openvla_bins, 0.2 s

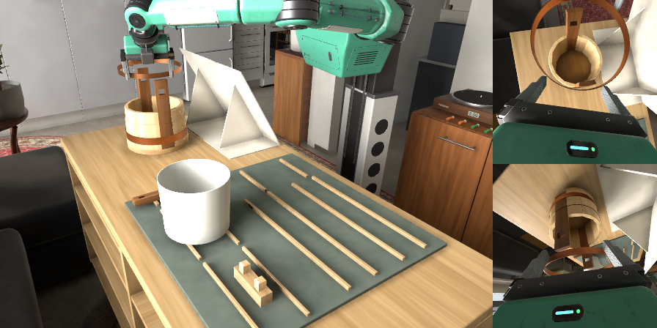R -316 -339 1296, 11 99 -4, 98 -10 19, 110. L -276 -258 1134, -11 55 83, 97 -10 20, 110. Base. Camera 541, 0 -89 -45

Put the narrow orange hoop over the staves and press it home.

128 136 134 127 127 128 255 129 135 133 127 128 128 255 128 128 128
